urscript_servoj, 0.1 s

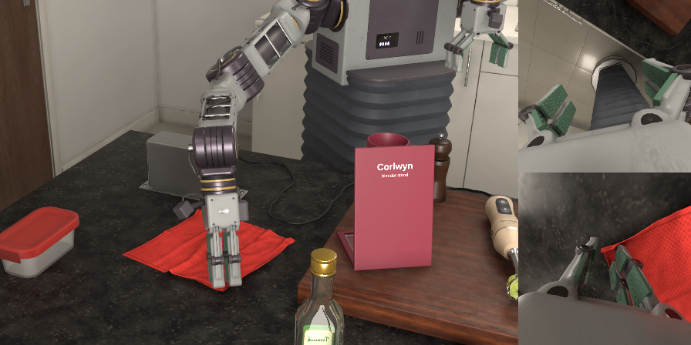R joints 57 53 -33 41 61 -71 77, 698 -718 29, 38 -6 -92, -91 16 -38, 30. L joints 128 25 -105 109 -57 82 -103, 431 -6 270, 0 0 -100, 0 -100 0, 112. Torso joints 381. Camera 1790 -1124 761, -84 36 -41, 39 92 2
servoj([0.9953, 0.9182, -0.5813, 0.7191, 1.0562, -1.2417, 1.3474]) # right
rq_move(187) # right
servoj([2.2310, 0.4391, -1.8365, 1.9020, -0.9978, 1.4309, -1.8001]) # left
rq_move(0) # left
set_torso([0.381])

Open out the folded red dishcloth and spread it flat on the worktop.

servoj([1.0502, 0.8793, -0.5938, 0.6369, 1.0306, -1.2311, 1.3121]) # right
servoj([2.2318, 0.4390, -1.8358, 1.9034, -0.9971, 1.4307, -1.7987]) # left
